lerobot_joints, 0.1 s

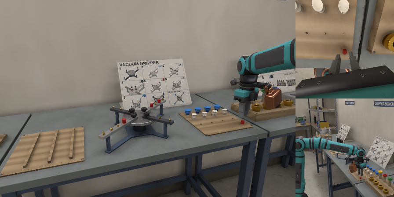R joints 23 2 104 0 75 146, 615 -241 49, 0 0 -100, 18 -98 0, 27. Camera -25 487 412, 89 -35 -30, -37 -93 -2
{"j1.pos": 23.5, "j2.pos": 1.6, "j3.pos": 103.8, "j4.pos": -0.2, "j5.pos": 74.6, "j6.pos": 146.0, "grip.pos": 24}

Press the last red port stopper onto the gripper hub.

{"j1.pos": 23.4, "j2.pos": 1.6, "j3.pos": 103.8, "j4.pos": -0.2, "j5.pos": 74.6, "j6.pos": 146.1, "grip.pos": 24}
